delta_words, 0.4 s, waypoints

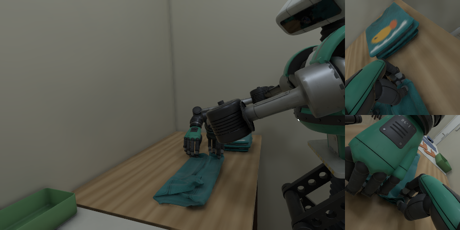R 95 344 971, -4 99 -13, -32 -14 -94, 0, tips 16 43 121, 21 57 125, 4 56 124, -13 54 122, -28 56 109. L 194 344 933, -4 99 -10, -39 -11 -91, 1, tips 16 -43 121, 21 -59 125, 4 -60 125, -13 -55 122, -28 -57 109. Base. Camera 1160, -1 15 99, 100 6 0

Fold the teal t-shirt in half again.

R left 1 up 2 near 1 ccw 1t501513495i500489496m500496499r500497500l500499500 L left 1 up 1 near 3 tipaway 0 close 1t501488495i499510497m500506498r500500500l500500500
